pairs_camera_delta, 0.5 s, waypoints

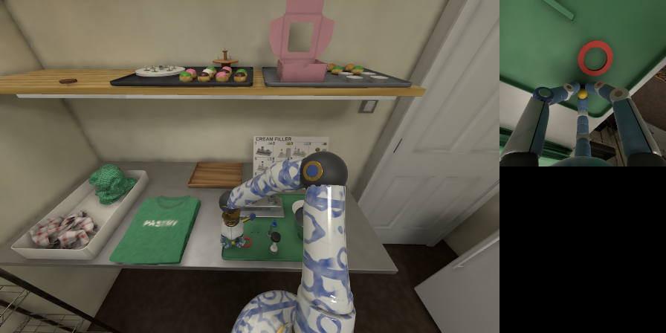R -66 320 741, 0 80 60, -1 60 -80, 14, tips 0 -14 147, 11 7 147, -16 9 146. Base. Camera 721, 0 -80 -60

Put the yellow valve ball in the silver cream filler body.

position x=+1 y=-42 z=-22 grip=-14 thumb thumb_x=+0 thumb_y=+7 thumb_z=-3 index index_x=-10 index_y=-5 index_z=-5 middle middle_x=+10 middle_y=-5 middle_z=-5 | base forward=+1 left=+0 turn_left=+0.0
